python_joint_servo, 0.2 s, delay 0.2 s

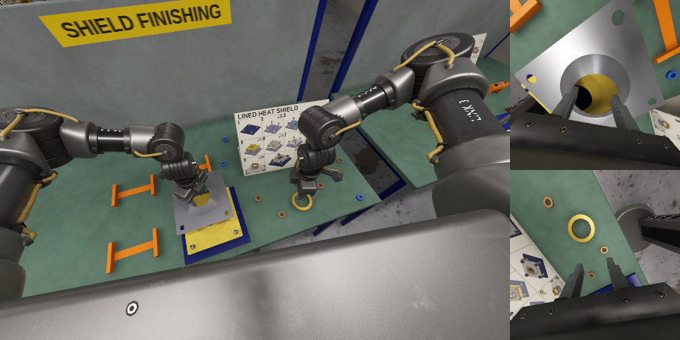R joints 91 29 -119 131 -67 -17 108, 365 -212 193, 0 0 -100, -98 18 0, 42. L joints 81 21 -109 109 -71 -16 52, 427 147 143, 0 -1 -100, 82 -58 1, 59. Torso joints 941. Base. Head -10 58. Camera 118 -12 772, 52 -9 -85, -17 -98 0
right.servo_j([1.594, 0.513, -2.068, 2.289, -1.177, -0.298, 1.888])
right.gripper.move(0.042)
left.servo_j([1.405, 0.367, -1.909, 1.906, -1.235, -0.276, 0.903])
left.gripper.move(0.059)
torso.move(0.941)
base.move(0.000, 0.000, 0.000)
head.move(-0.174, 1.012)

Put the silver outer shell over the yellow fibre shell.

right.servo_j([1.591, 0.512, -2.069, 2.286, -1.177, -0.300, 1.887])
left.servo_j([1.396, 0.284, -1.996, 2.051, -1.210, -0.361, 1.117])
left.gripper.move(0.063)
torso.move(0.942)
